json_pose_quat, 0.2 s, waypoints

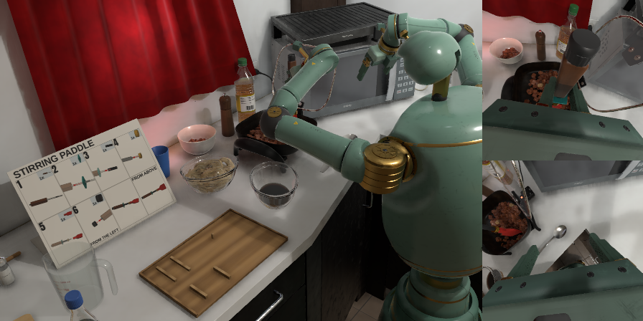R 441 -202 1194, 48 -12 -87, -26 -96 -1, 98. L 617 12 1187, 80 -13 -58, -16 -99 0, 26. Base. Camera -498 1090 1801, 69 -51 -51, -63 -77 -8
{"right": {"position": [0.441, -0.202, 1.194], "rotation": [0.029, 0.958, -0.130, 0.254], "gripper": 0.098}, "left": {"position": [0.617, 0.012, 1.187], "rotation": [0.039, 0.887, -0.071, 0.455], "gripper": 0.026}, "base": [0.000, 0.000, 0.000]}

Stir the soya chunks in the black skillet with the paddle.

{"left": {"position": [0.620, 0.001, 1.188], "rotation": [0.005, 0.888, 0.000, 0.459], "gripper": 0.000}}
